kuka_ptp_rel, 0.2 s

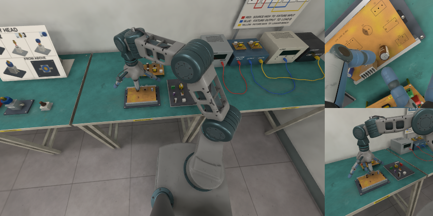R joints 16 -74 34 72 4 73 39, 474 342 90, 2 0 -100, 97 26 2, 20, tips 0 -20 156, 122 0 139, 0 19 156, -123 0 139. Torso joints 485. Camera 7 169 640, 50 4 -86, 7 -100 0

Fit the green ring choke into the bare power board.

PTP_REL {A1 1.74, A2 -1.84, A3 -2.03, A4 3.09, A5 3.35, A6 -1.10, A7 -10.30}
GRIP(15.1)
SET_thumb({thumb_x 0.0, thumb_y 1.6, thumb_z -0.5})
SET_index({index_x -4.5, index_y 0.0, index_z 3.9})
SET_middle({middle_x 0.0, middle_y -2.6, middle_z -1.0})
SET_ring({ring_x 5.3, ring_y 0.0, ring_z 4.8})
